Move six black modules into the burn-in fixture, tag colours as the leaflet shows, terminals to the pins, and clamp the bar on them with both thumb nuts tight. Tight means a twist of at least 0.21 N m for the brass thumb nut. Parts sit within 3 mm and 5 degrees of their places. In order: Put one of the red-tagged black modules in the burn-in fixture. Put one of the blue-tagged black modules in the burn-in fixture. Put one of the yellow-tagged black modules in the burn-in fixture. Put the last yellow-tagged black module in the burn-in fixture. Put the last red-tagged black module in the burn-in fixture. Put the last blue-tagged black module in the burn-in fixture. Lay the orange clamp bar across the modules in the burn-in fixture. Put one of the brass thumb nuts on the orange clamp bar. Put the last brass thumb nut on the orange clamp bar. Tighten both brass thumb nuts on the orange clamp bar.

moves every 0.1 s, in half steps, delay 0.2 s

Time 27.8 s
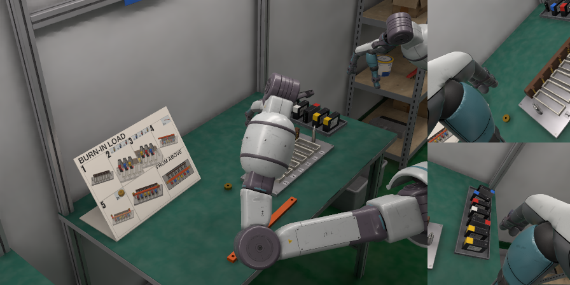C532 R632714698500600500454500589119t521487652i530630654m506630655e735724703 L534722612500600500546500411119t521514652i530370654m506370654e520746510

hold
R500496500 L500494500
R500484498e500486498 L500484498e500488500
R500468498e500472494 L500470498e502474500
R502456496e500460492 L502458498e502462500
R502448498e498456492 L502448498e502460510
R500448500e496456492 L500446498e500460512
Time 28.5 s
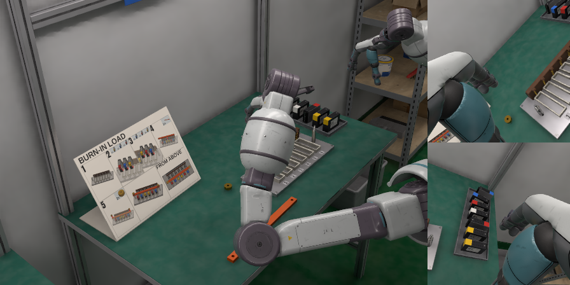C532 R632709698500600500454500589119t521487652i530630654m506630655e735721703 L534718612500600500546500411119t521514652i530370654m506370654e520744511

R500448502e498456492 L500450502e502460510
R500456500502500500500e500460494 L500456502e502460502
R500454500e500458494 L500454500e502458502
R500452500e500456494 L500452500e502458504
R500454500e500458494 L500456500502500500500e502460502
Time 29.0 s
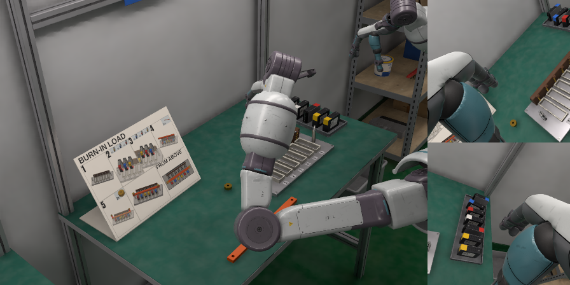C532 R633696698500600501454499589119t521487652i530630654m506630655e734709701 L534704612500600500546500411119t521514652i530370654m506370654e520733514

R500462500e500466496 L500462500e502466502
R500468500e500470496 L500468500e502470502
R500466502e500468496 L500466502e502468502
R500464502e500466496 L500464502e502464504
R500466500e500468496 L500464500e502466504
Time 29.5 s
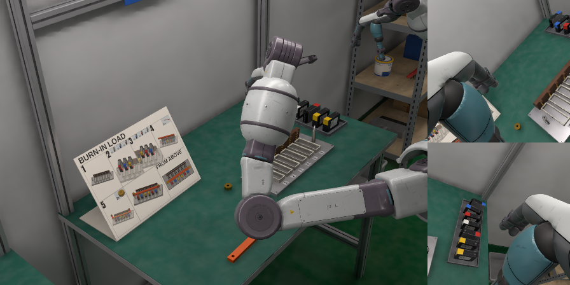C532 R633685698500600501454499589119t521487652i530630654m506630655e734699699 L534694612500600501546501411119t521514652i530370654m506370654e521723514

R498468500e500470496 L500466500e502468502
R498476500498500500500e502474496 L498474502e504468496
R498488502e504484496 L498488502498500500500e502480492
hold
hold
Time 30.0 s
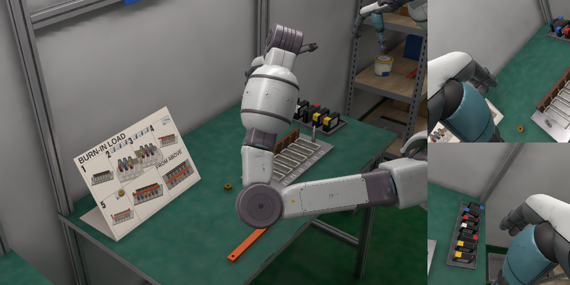C532 R632677698500600500454500589119t521487652i530630654m506630655e734691698 L534685612500600501546501411119t521514652i530370654m506370654e521715515

R500498500
L500498500
hold
B500499503
B502497512
B504495525
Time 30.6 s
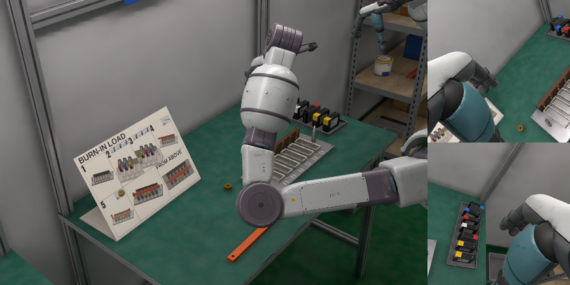C532 R632678698500600500454500589119t521487652i530630654m506630655e734691698 L534686612500600500546500411119t521514652i530370654m506370654e521714514

B507493537
B508490548
B510488557
B512487566
B513486572
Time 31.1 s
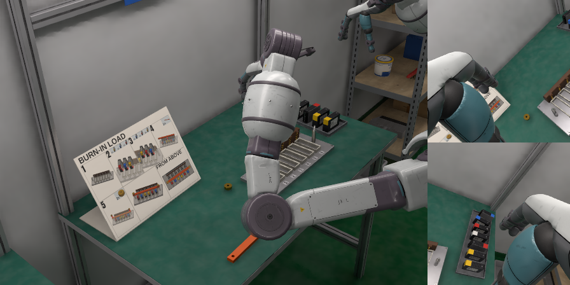C532 R618678694500600500446500584119t521487652i530630654m506630655e720691705 L528686599500600500554500416119t521514652i530370654m506370654e526714500

B513484577
B514484579
B514484580
B514484578
B513485575
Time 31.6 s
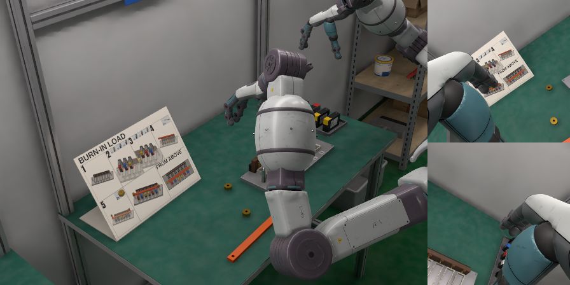C532 R582678678500600500425500567119t521487652i530630654m506630655e678690715 L521686563500600500575500433119t521514652i530370654m506370654e545714467

B513486569
B511488562
B509489553
B507492542
B505494531
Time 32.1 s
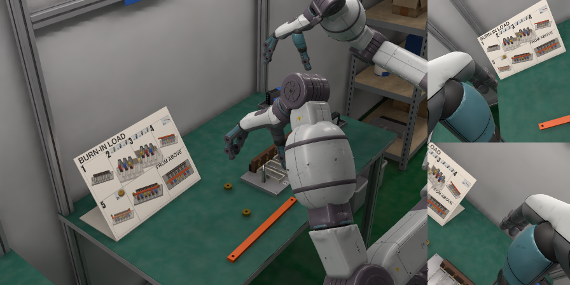C532 R552678653500600500411500545119t521487652i530630654m506630655e635690713 L523686526500600500589500455119t521514652i530370654m506370654e571714439

B503496518
hold
hold
hold
hold
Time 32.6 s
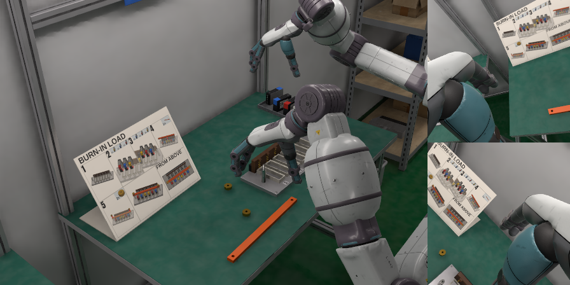C532 R543678642500600500407500536119t521487652i530630654m506630655e619690710 L527686512500600500593500464119t521514652i530370654m506370654e583714431

hold
hold
Ri498500500m500488500
Ri495500500m500458491
Ri493500499m501434464
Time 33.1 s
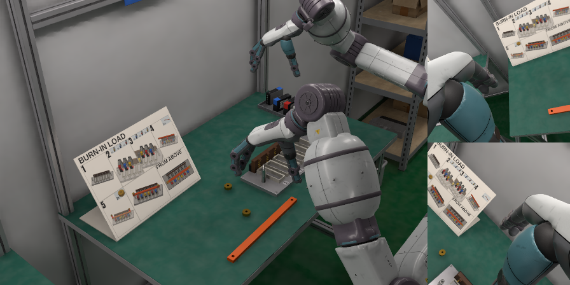C532 R543678642500600500407500536119t521487652i530630654m506630655e619690710 L527686512500600500593500464119t521514652i530370654m506370654e583714431

Ri494500499m503443446
Rm501472457
Rm501493476
Rm501499490
Rm500499495
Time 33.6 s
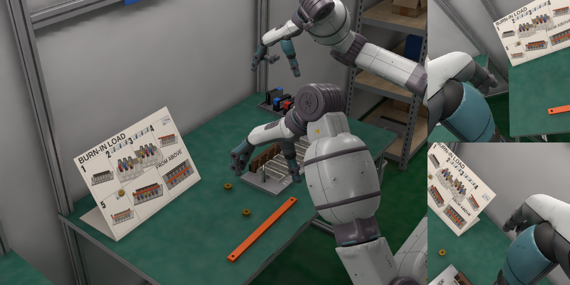C532 R543678642500600500407500536086t521486652i522629653m508556603e619690710 L527686513500600500593500464119t521514652i530370654m506370654e583714431

hold
hold
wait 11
R506514520500504500500t500501500i500495502e530484522
R512528542500512500500t500504501e560472544
R522542568500520502500t500505501e586466560
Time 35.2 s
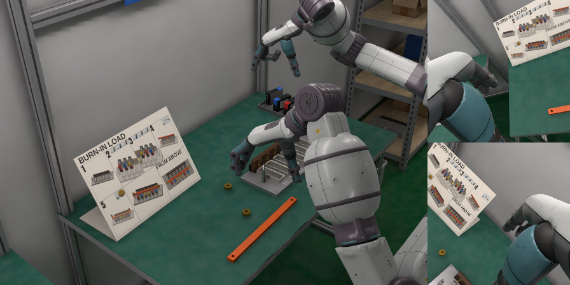C532 R543678642500600500407500536085t521486652i522629653m508554593e619690710 L527686513500600500593500464119t521514652i530370654m506370654e583714431

R526554584500526502500e602462560
R526558594500532502500e610452556
R526564596500536500500e606452546
R526560596500540502500e586476536
R526564596500542502500e560512528
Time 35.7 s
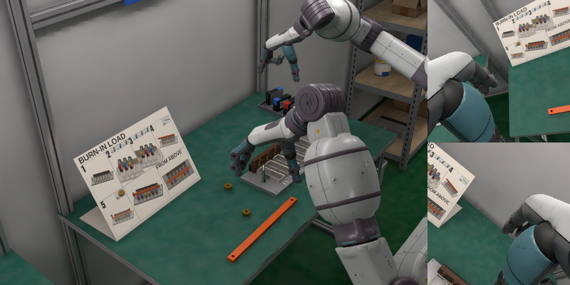C532 R548690660500600501415499553077t522492653i522624654m508554593e641681724 L527686513500600500593500464119t521514652i530370654m506370654e582714431

R526564596500546500500e550512522
R524562596502548500500e548500518
R526560594502548500500e544496514
R528560590502550500500e534498510
R526560592504552500500e532490508
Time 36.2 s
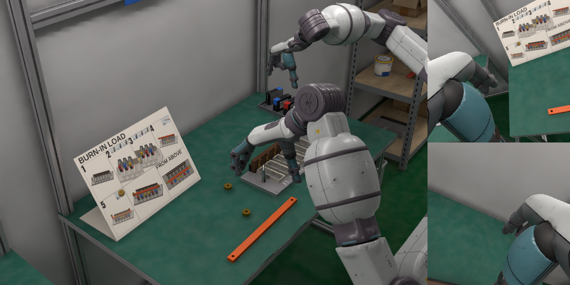C532 R554706685499600501442499582077t522492653i522624654m508554593e659679732 L526686513500600500593500464119t521514652i530370654m506370654e583714431

R524562592504552500500e524488504
R524562592504550500500e520486502
R524562592504550500500e514484500
R524560594504550500500e510488500
R524560594502550498500e502498500
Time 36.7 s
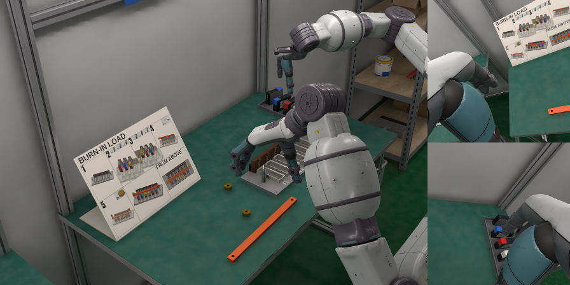C532 R561722709499600503485497599077t522492653i522624654m508554593e667678734 L527686513500600500593500464119t521514652i530370654m506370654e583714431

R524560594502550498500e500500500
R524560594504548498500e496504500
R524560594504546500500e494516502
R526562596502544500500e494526504
R528564596502540498500e494530504
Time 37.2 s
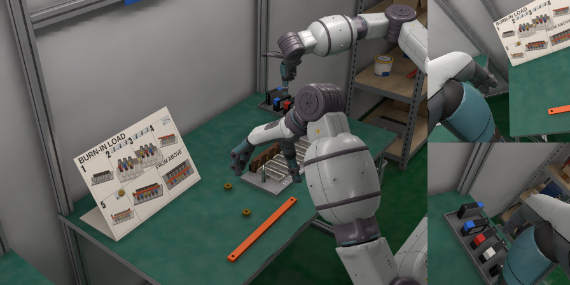C532 R567738735502600504530496595077t522492653i522624654m508554593e669677734 L527686513500600500593500464119t521514652i530370654m506370654e583713431

R528564596502536498500e494530504
R524560588504530500500e494530504
R520554578504524500500e492524502
R516548560502516500500
R510538542502510500500
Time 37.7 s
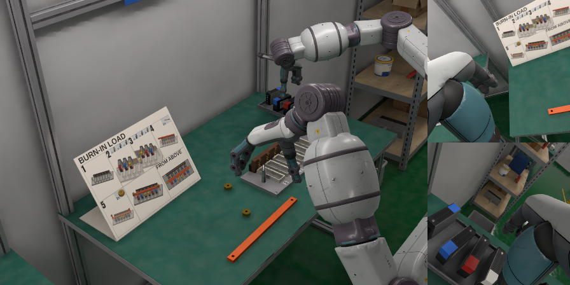C532 R574755760504600504561495579077t522492653i522624654m508554593e668684735 L526686513500600500593500464119t521514652i530370654m506370654e582714431

R504520522
hold
hold
hold
R502522498
